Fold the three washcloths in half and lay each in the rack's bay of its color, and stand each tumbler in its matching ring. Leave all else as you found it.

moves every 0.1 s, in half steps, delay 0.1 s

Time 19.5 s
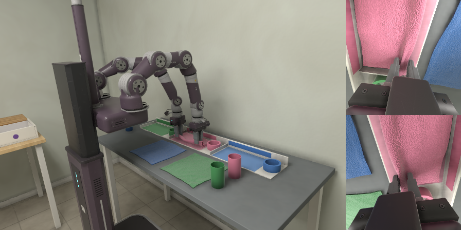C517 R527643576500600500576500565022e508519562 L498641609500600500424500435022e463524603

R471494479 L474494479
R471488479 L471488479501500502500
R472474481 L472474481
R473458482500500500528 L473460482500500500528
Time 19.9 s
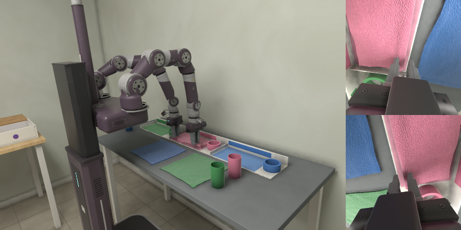C517 R521641572500600500576500565022e507516561 L493640605500600500424500435022e462521601

R460458481 L461458483
R444468476 L445468480500502500500
R424486468 L426488474500504500500
R409500463 L411504469
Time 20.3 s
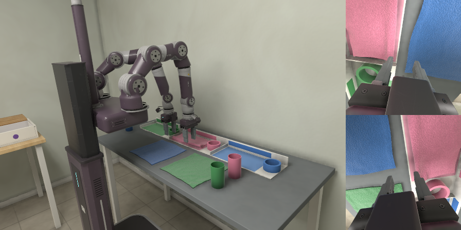C517 R512634567500600500576500565050e503508559 L484633601501600500423501436050e459512598

R403508462500502500500 L405512468
R403508462500504500500 L405514468499502503500
R405508461499504503500 L405512468
R413508466499504503500 L413510470500502500500
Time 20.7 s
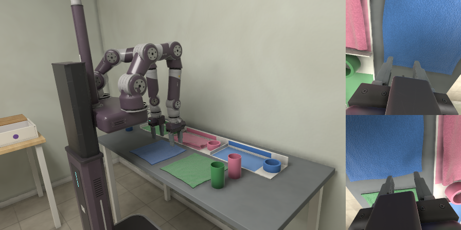C517 R492636559501600500577499563050e496507562 L464635594500600500422500437050e456509593

R433506474 L434508478
R457502484 L456506486
R480500492 L478502493
L492500498
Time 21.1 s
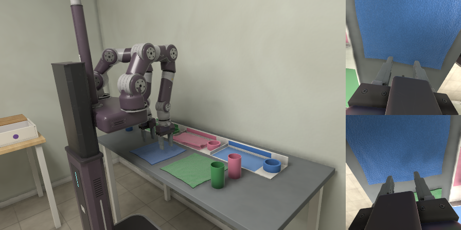C517 R480637554500600500578500562050e491511566 L452637590501600500422501438050e454510589

hold
hold
R499502498 L499502498
R502522496500502500500 L503518493500502500500
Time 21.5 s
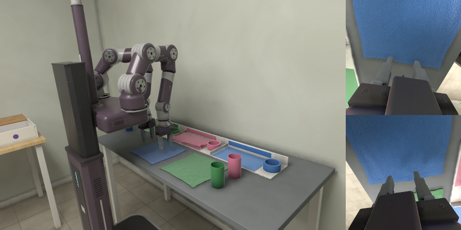C517 R480637554500600500578500562050e491511566 L452637590500600500422500438050e454510589

R505544494 L505536489
R505550494500502500500 L505542489
R501540494 L504534492
R499524498502502499500 L501520497
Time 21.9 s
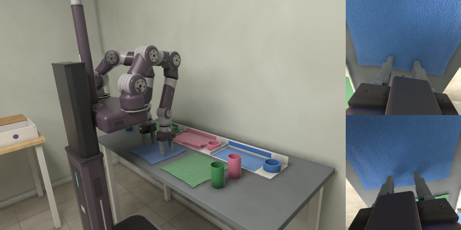C517 R481646553499600500579501561050e494519567 L453644588500600500421500438050e457517587

R497510499 L497508499
R497502499 L497504499
R499502498
R500504500 L497502499
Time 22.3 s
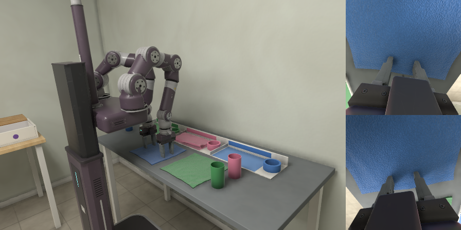C517 R481648552500600500579500561050e495523567 L453647587500600500421500438050e458520587

R497504499500500500490 L497504499500500500490
R499502498 L497504499
R499502498500500500490 L498502501500500500490
R499502498500500500490 L498504501500500500490
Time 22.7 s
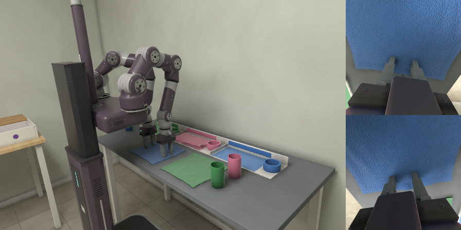C517 R481648552500600500579500561039e495524567 L453647587500600500421500438033e458521587

R497502499500500500490 L499502498500500500490
R498502501500500500490 L499502498500500500490
R497502502500500500490 L499502498500500500490
R498502501500500500490 L500502500500500500490
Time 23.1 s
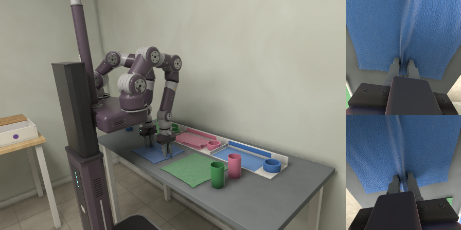C517 R481648553500600500579500561021e495524567 L453647587500600500421500438015e458521587

R499502498500500500490 L498504501500500500493
R497502499500500500494 L498502501500500500493
R497502499500500500494 L499502498
hold
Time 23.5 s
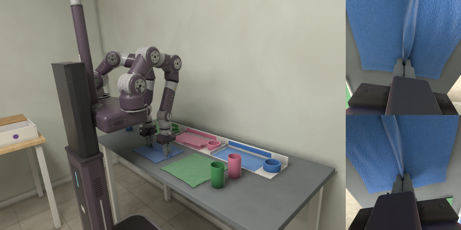C517 R481648553500600500579500561006e495524567 L453647587500600500421500439007e458521587

hold
R497488499 L499488498
R497468499499500498490 L499470498
R497440499 L499442498
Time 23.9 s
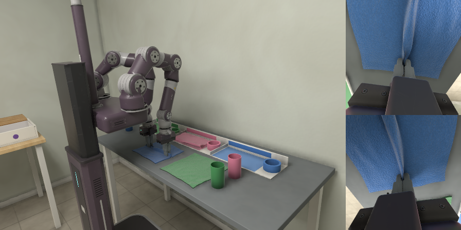C517 R481647553500600500579500561005e495523567 L453645587500600500421500439007e458520586

R497416499 L497420499
R497402499 L498406501
R503400501 L504404502
R518408509498498501500 L518412509
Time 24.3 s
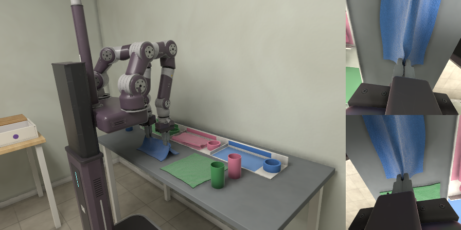C517 R481629553501600500579499561005e490505563 L454629587500600500421500439007e452505587

R535420519498496501500 L537422518500498500500
R556434532498496501500 L556434532500496500500
R572446540498494501500 L569446540501496502500
R582456545 L580456545501496502500
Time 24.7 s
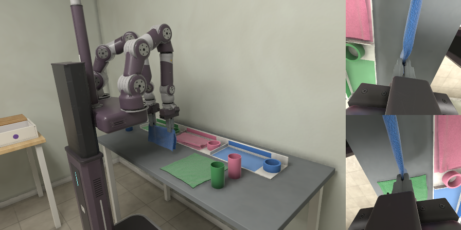C517 R490613558500600500578500563005e485487554 L462613592501600500422500437007e444490591

R586466547500496500500 L582466545500496500500
R587480549 L584480547
R587490549499498498500 L586492547
R590496549 L589498550
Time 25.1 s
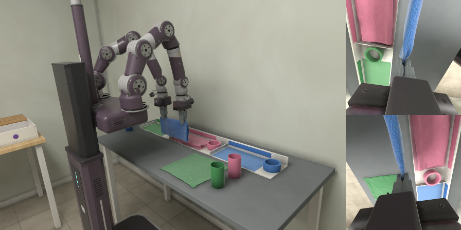C517 R509608568499600500576501565005e488484551 L480607602500600500423500436007e445489597

R590498549 L590500549
R591500551 L590500549
R589500550 L587502549
R586498550501500497500 L586502547
